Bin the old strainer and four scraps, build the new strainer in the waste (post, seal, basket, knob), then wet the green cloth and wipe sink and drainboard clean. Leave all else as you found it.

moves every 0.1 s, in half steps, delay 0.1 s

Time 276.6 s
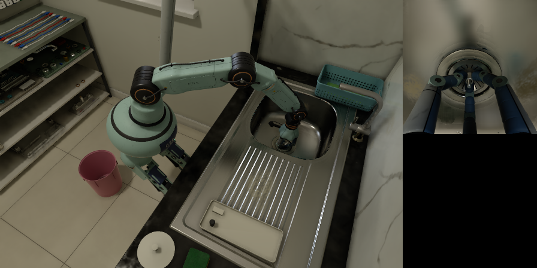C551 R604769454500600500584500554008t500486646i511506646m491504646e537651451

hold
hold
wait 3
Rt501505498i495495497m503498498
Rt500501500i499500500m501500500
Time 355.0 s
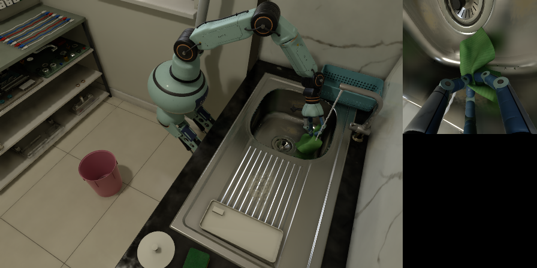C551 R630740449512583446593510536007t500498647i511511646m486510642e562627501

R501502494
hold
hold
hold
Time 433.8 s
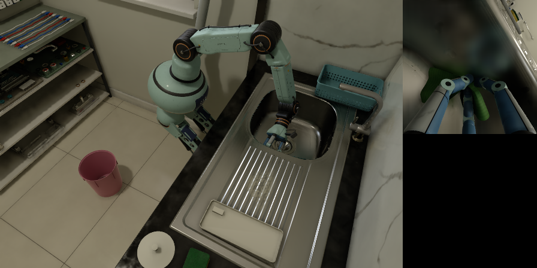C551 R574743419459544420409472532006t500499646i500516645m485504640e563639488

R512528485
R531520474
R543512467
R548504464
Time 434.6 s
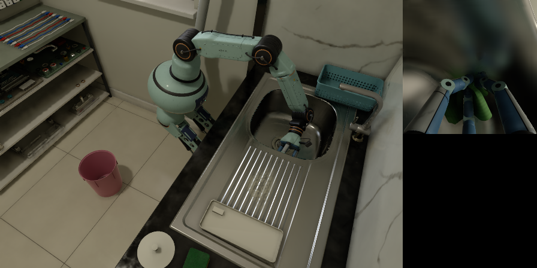C551 R590748410458544421410472532006t500499646i500516645m485505640e566653486

R552498470499494498500
R549492472498488497500
R546488479499478494500
R545482486500470493500
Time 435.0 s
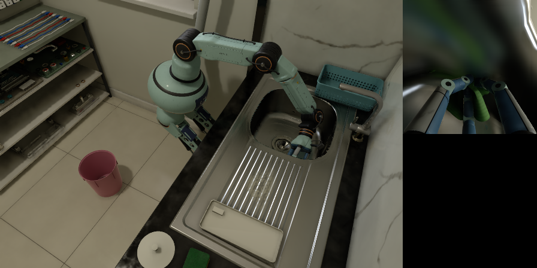C551 R602747406463544418408473527006t500499646i500516645m485505640e568661486

R539482495499466494500
R538480498499464494500
R535482500501464497500
R532482502499464498500
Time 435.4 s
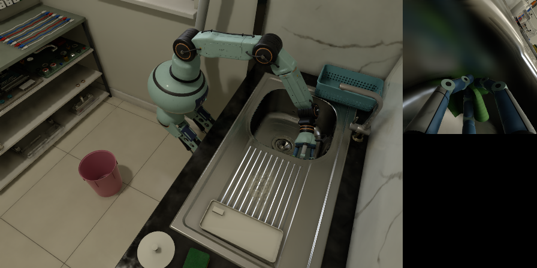C551 R611743406486545412403476503006t500500646i500516645m485504640e567653487

R529482506499464498500
R528482511502466499500
R529480517501466502500
R534478521502464503500
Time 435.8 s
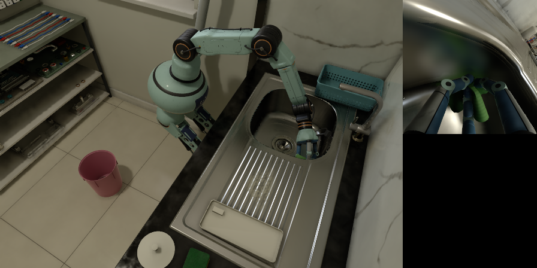C551 R618739408509546411405476478006t500499646i499516644m484504640e564644488

R536478525502464503500i482473480
R535478526502466503500
R529480524501472502500
R521486522500478500500
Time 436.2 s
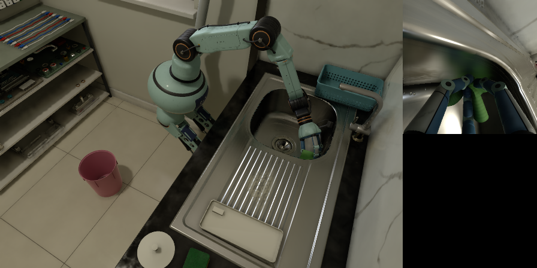C551 R626735414530547417415474455006t500499646i498516644m484503640e562636489

R519488523500480500500
R519490523500482500500
R518490522500484500500
R517492516499488498500
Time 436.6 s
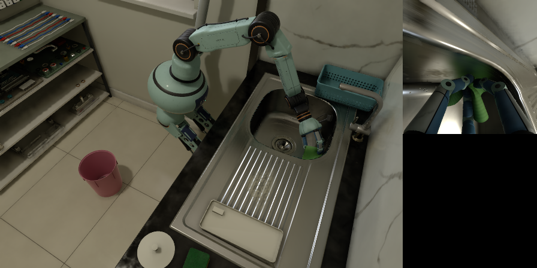C551 R630732420541547422422474443006t500499646i498516644m484503640e560631490

R512494509499492498500
R510496501
R508498498
hold
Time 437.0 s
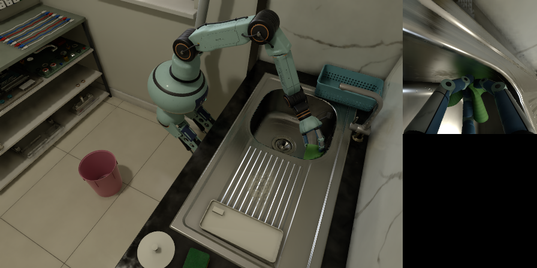C551 R631732422544547424425474440006t500500646i498516644m484503640e560630491

hold
hold
R509498499494496501500
R511500503488490503500
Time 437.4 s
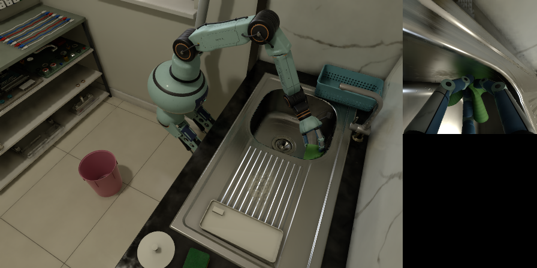C551 R631732422545547424425473440006t500500646i498516644m484503640e560630491

R515502509480486505500
R519502516475482508500
R524502523472482512500
R527502528472484512500
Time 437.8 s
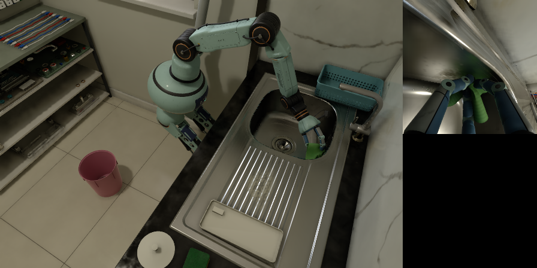C551 R633732425550538422434459437006t500500646i497516643m484503640e561633491

R530502538477486509500
R535502546484488508500
R535508546489492505500
R529514539
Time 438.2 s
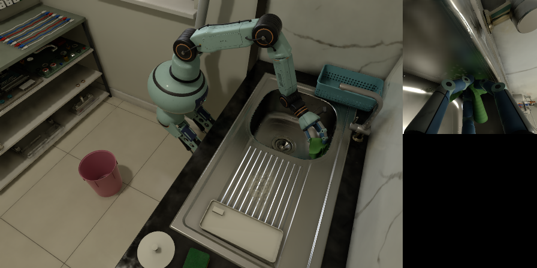C551 R638732434555530422443446439007t500501646i497517643m484503640e565636495

R510516505
R491514470
R482512448
R479506443
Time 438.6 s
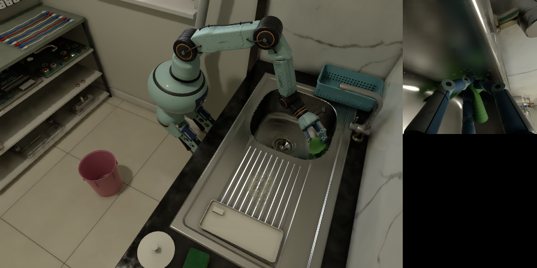C551 R638735434556529422443445439007t500501646i497517643m484503640e566639496

R478504441
R481506446
R496514474
R514520508
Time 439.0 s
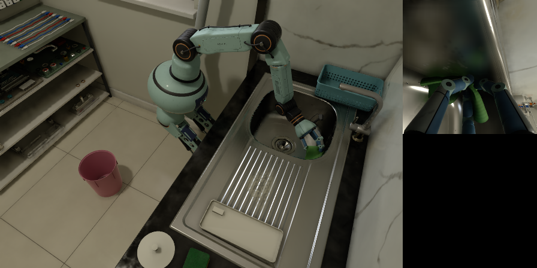C551 R632737424556530422443445439007t500501646i497517643m484503640e564640490

R528518530
R536508544
R538500550
R535500546
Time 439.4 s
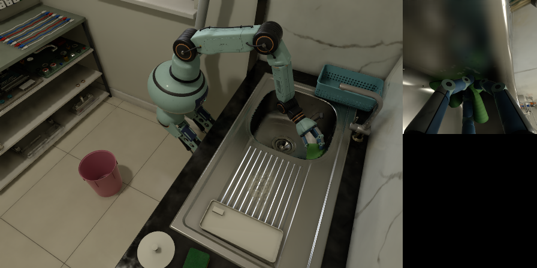C551 R637739432555530422443445439007t500501645i496517643m484503640e566643493

R525512525
R510522496
R494518471
R483508449
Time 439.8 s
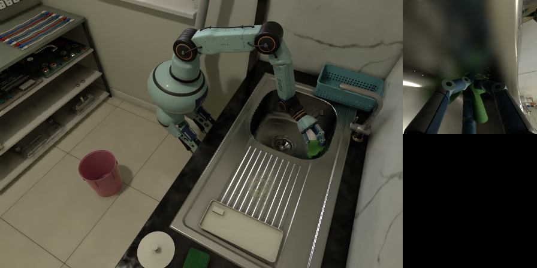C551 R639742436555529422443445439007t500501645i496517643m484503640e568645497

R478502438
R480498440
R484498451
R490500461
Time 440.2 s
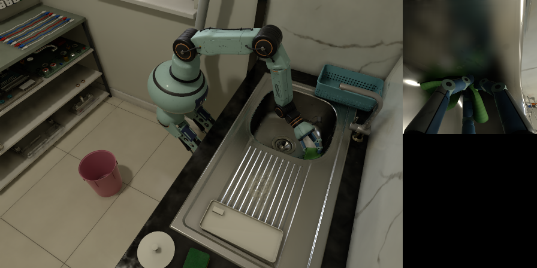C551 R633742425556530422444445439007t500501646i496517643m484503640e566645490

R499500475
R504500483
hold
hold
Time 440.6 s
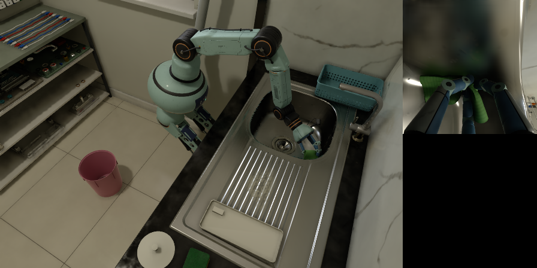C551 R631742423556530422444445438007t500501646i496517643m484503640e564645488

hold
R509508495506500501500
R511516503514498503500
R521516520518498506500
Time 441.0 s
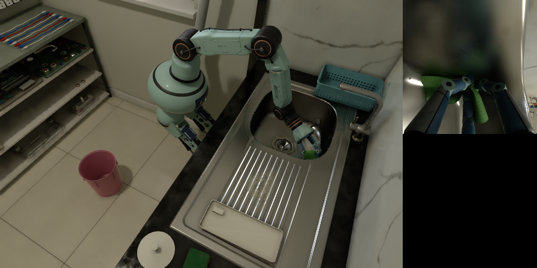C551 R632744423556533424444446437007t500501645i496517643m484503640e564644488

R532506537513498506500
R536502548507498503500
R538502554
R536506551
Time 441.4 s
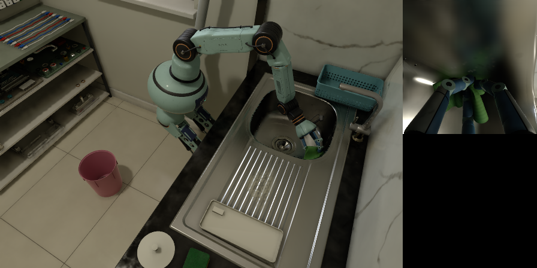C551 R637745432555540427447450432007t500501645i496517643m484503640e565642492

R532510544
R513516513
R495518477
R483514454502500499500
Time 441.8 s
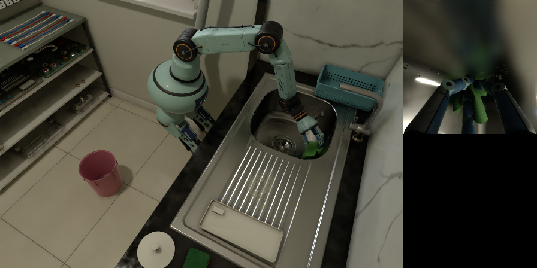C551 R640748438555540427447450432007t500501646i496517643m484503640e568644496

R478506445
R475500440
R476500442
R482500452
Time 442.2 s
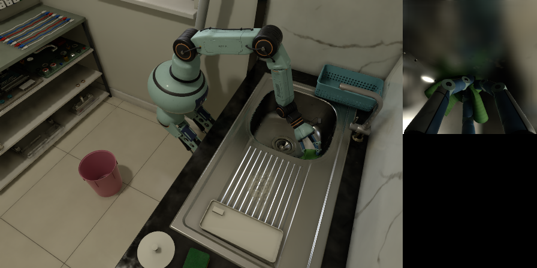C551 R634749428556541428447450431007t500501646i496517643m484503640e566645490

R489500467
R496500479
R503500486
hold
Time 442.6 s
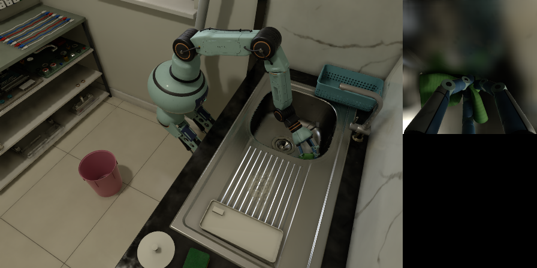C551 R631749423556541428447450431007t500501646i496517643m484503640e564645486

hold
R499492494503508498500
R491484496511514495500
R483476503517522494500
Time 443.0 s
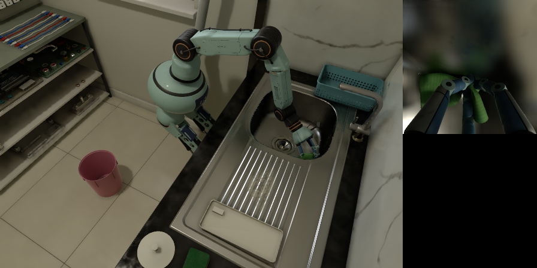C551 R631748423553542427444453432007t500500646i496516643m484503640e564644486

R476468510521526492500
R473464514523528491500
R471464511523530491500
R475462508524530490500
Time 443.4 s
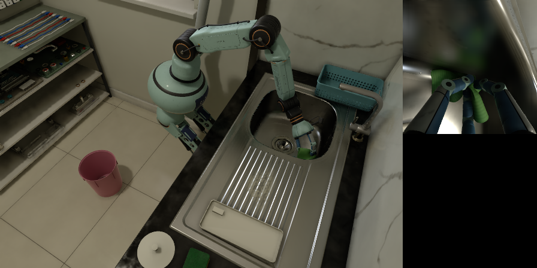C551 R625741425542551425429467438007t500500646i497516643m484503640e561635490

R476462507524530490500
R478462506520530487500
R481462507517530485500
R484462505517530485500
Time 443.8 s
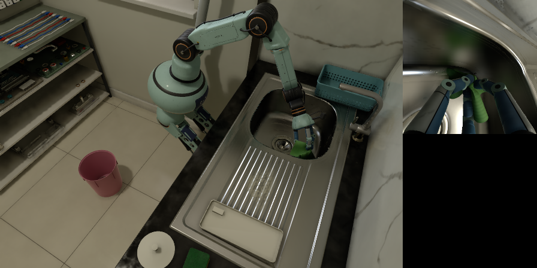C551 R619734426531560426414484451007t500500646i497516643m484503640e557624493

R485462502516530483500
R484460501517530482500
R484458501517530482500
R486458499516530483500
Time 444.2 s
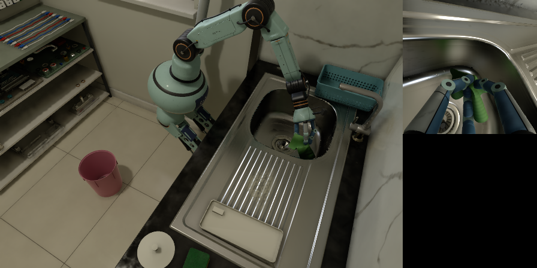C551 R616725427523566429404501471007t500500646i497516643m484504641e553617495

R485460498516528483500
R483462499516528483500
R483460499516530483500
R483460499516530483500
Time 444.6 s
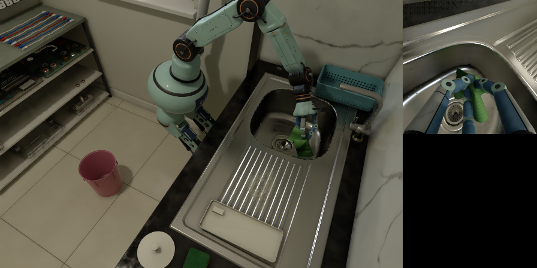C551 R612716427517572433402517493007t500500646i497516643m484504641e547610497

R480462498517530482500
R479462496517530482500
R480464494516530483500
R476464491514530484500
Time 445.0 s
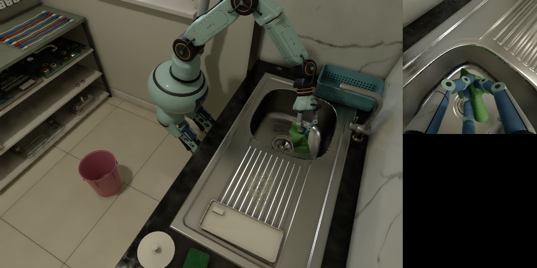C551 R608708427512578439406529518007t500500646i498516644m484504641e542604497

R471464487514530484500
R465466484513530483500
R460468480512532481500
R458470477511532484500
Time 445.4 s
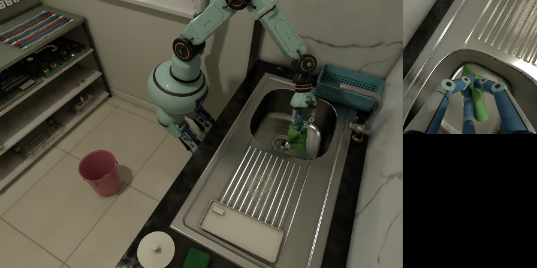C551 R601701424510583445417538542007t500500646i498516644m484505641e536600497

R457472475511532484500
R458472474510532482500
R458472477511532484500
R459472476511532484500
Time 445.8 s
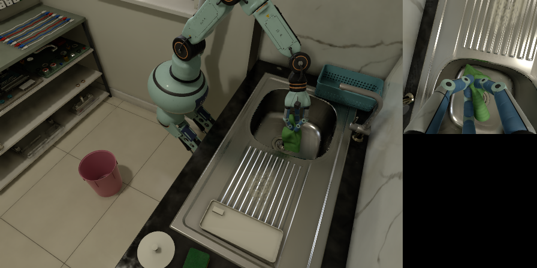C551 R591695418508586450436543564006t500500646i498516644m484505641e529596497

R458472474510532482500
R457470475510532482500
R455472476511532484500
R457476475511532484500
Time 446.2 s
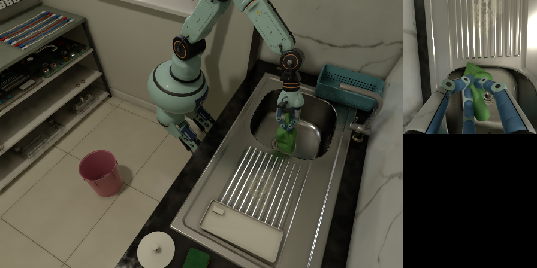C551 R582688413508589455460544580006t500500646i499516644m484506641e524593497

R458482474511532484500
R456488471511532484500
R455496464511532484500
R453506458512532485500
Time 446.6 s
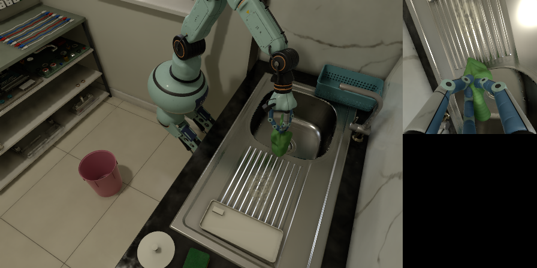C551 R572685407510592461487540591006t500500646i499516644m484506642e519591495

R452514457512532488500
R454522456512534488500
R455528457511534487500
R457534461511532487500
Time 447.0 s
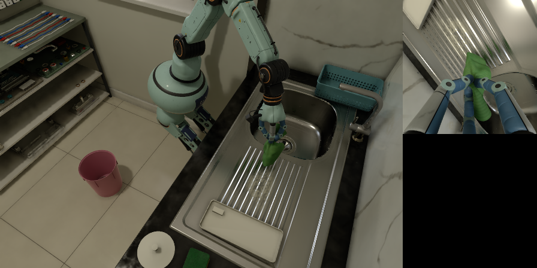C551 R562689397510594467514531594006t500500646i499516644m484506642e518594489

R465538465512530488500
R473542475507518493500
R481546481501506497500
R488552488
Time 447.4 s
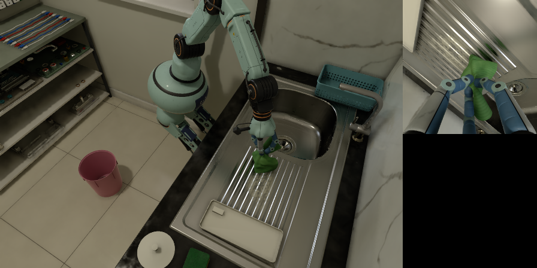C551 R555698391512595472532523592006t500500646i499516644m484507642e517598481

R493554493
R497554495
R497550495
R498536497
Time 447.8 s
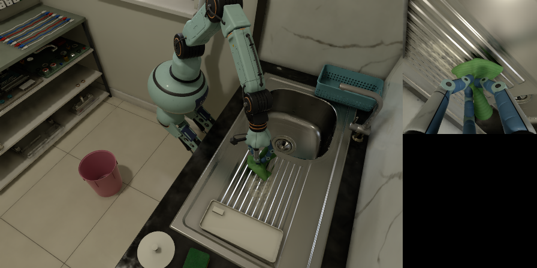C551 R553710389512595471532524592006t500500646i499516644m484507642e519603475

R497524499
R500518500
R500516500
R501514502
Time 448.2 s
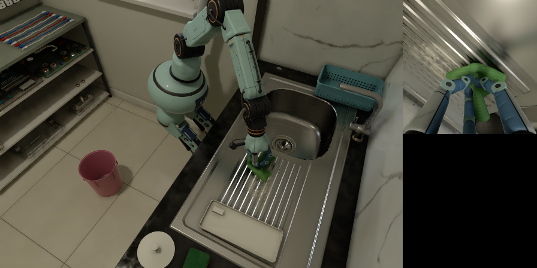C551 R553715388512595471532524592006t500500646i499516644m484507642e520605473

R501512502
hold
hold
hold
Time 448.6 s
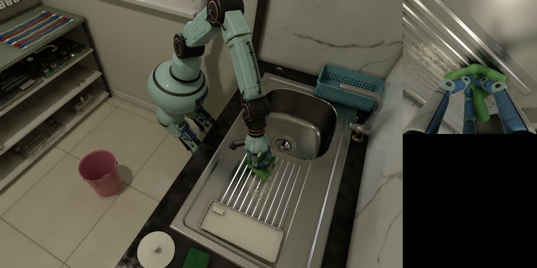C551 R553716389512595471532524592006t500500646i499516644m484506642e520605473

R493508485
R484508470
R476508454
R471508445
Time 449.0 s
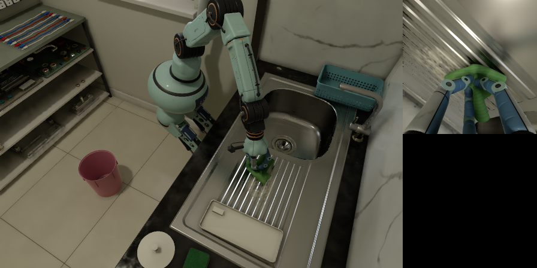C551 R551716384512595471532524592007t500500646i499516644m484507642e519607471

R468508440
R467506438
R466506437
R467508435
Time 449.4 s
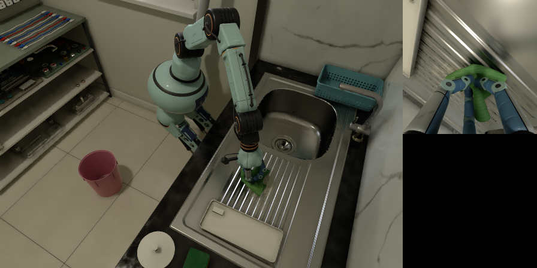C551 R545716372512595471532524592007t500500646i499516644m484507642e517613463

R482508436
R498508447
R517508490
R531508535
